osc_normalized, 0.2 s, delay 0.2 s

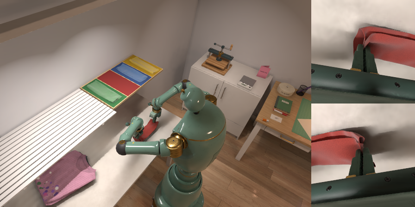R 434 -107 856, 0 10 -99, -1 -99 -10, 3. L 437 117 857, 3 -10 -99, 0 -100 10, 3. Base. Camera -207 962 2302, 37 -61 -70, -81 -58 8

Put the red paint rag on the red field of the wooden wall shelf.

[0.001, 0.001, 0.147, 0.000, 0.000, 0.000, 0.90, -0.001, 0.000, 0.149, -0.001, -0.016, -0.001, 0.93, 0.000, 0.000, 0.000]
